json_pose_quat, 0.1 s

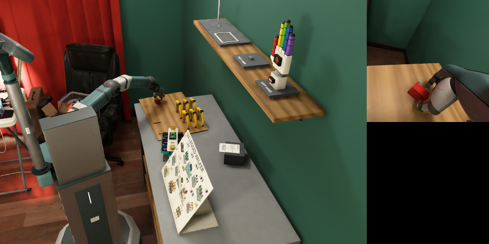R 437 -692 42, 5 2 -100, 40 -92 0, 24, tips 15 20 124, 15 74 125, 6 44 74. Base. Camera -1373 131 1258, 71 -40 -58, -49 -87 0
{"arm": {"position": [0.437, -0.692, 0.042], "rotation": [0.004, -0.979, -0.204, -0.024], "gripper": 0.024, "thumb": [0.015, 0.020, 0.124], "index": [0.015, 0.074, 0.125], "middle": [0.006, 0.044, 0.074]}, "base": [0.000, 0.000, 0.000]}

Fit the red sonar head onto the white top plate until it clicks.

{"arm": {"gripper": 0.018, "thumb": [0.015, 0.024, 0.124], "index": [0.015, 0.069, 0.125], "middle": [0.006, 0.044, 0.075]}}
